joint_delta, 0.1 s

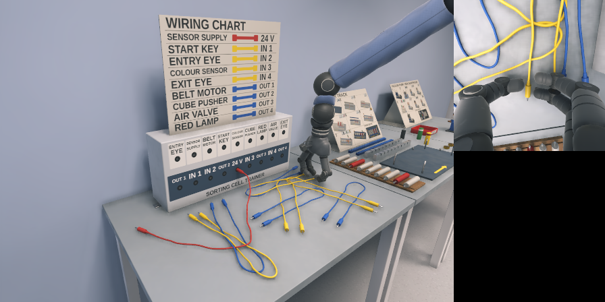R joints 77 70 -115 93 -51 -9 142, 615 -632 15, 4 -3 -100, 87 -49 5, 16, tips 0 -20 159, 15 18 161, -15 18 160. Torso joints 845. Base. Camera 294 329 493, 58 -74 -36, -79 -61 -1

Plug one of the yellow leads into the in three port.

R490495500494510499498498t500501499i500497499m500497499
